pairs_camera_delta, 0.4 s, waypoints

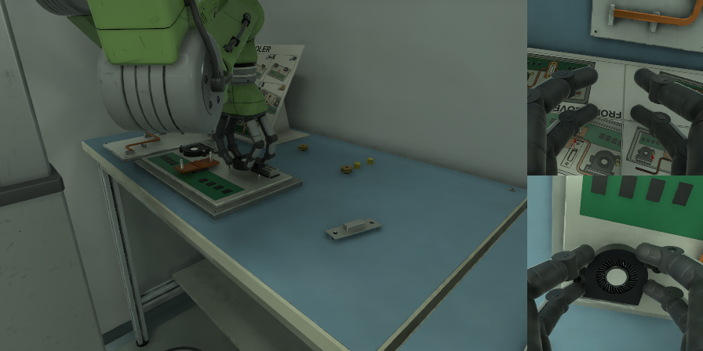R -38 -34 675, 3 92 39, -81 -21 55, 33, tips 18 -24 144, 18 25 145, -18 33 146, -18 -36 147. L -126 -238 1025, 2 92 39, -74 -25 63, 29, tips 18 23 146, 18 -22 147, -18 -23 146, -18 23 146. Base. Camera 283, -1 -92 -39

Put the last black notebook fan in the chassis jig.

R: position x=-1 y=+13 z=+5 grip=-15 thumb thumb_x=+0 thumb_y=+1 thumb_z=+0 index index_x=+0 index_y=-6 index_z=-1 middle middle_x=+0 middle_y=-15 middle_z=-3 ring ring_x=+0 ring_y=+18 ring_z=-4 | L: position x=+0 y=+0 z=+0 thumb thumb_x=+0 thumb_y=+0 thumb_z=+0 index index_x=+0 index_y=+0 index_z=+0 middle middle_x=+0 middle_y=+0 middle_z=+0 ring ring_x=+0 ring_y=+0 ring_z=+0 | base forward=+0 left=+0 turn_left=+0.0
